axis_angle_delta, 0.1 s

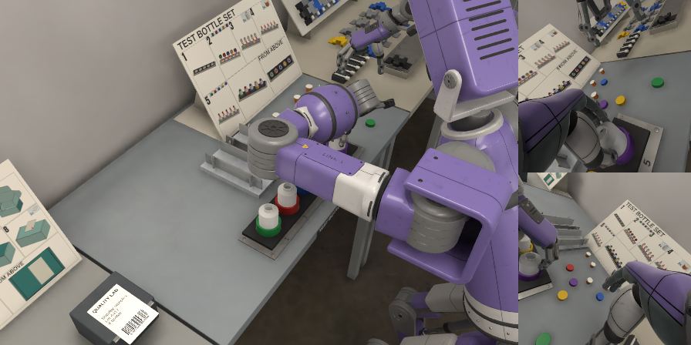R 459 -346 156, 0 0 -100, 87 50 0, 90, tips 15 -7 124, 24 96 126, 6 100 125, -10 40 66. L 417 -157 65, 0 0 -100, -82 57 0, 37, tips 14 -19 124, 24 -72 125, 6 -71 125, -11 -43 56. Base. Camera -17 792 922, 42 -58 -70, -81 -58 -1

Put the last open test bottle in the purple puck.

right position: 3.2 -0.4 -1.8; rotation: -0.82 -0.46 -0.33 0.1; gripper: 6.9; thumb: 0.0 1.3 0.0; index: 0.0 -1.1 0.0; middle: 0.0 -1.2 0.0; ring: 0.0 0.0 0.0
left position: 0.0 0.0 0.0; rotation: 0.52 0.85 -0.12 0.1; gripper: 3.9; thumb: 0.0 0.1 0.0; index: 0.0 -0.2 0.0; middle: 0.0 -0.2 0.0; ring: 0.0 0.0 0.0
base: 0.0 0.0 0.0
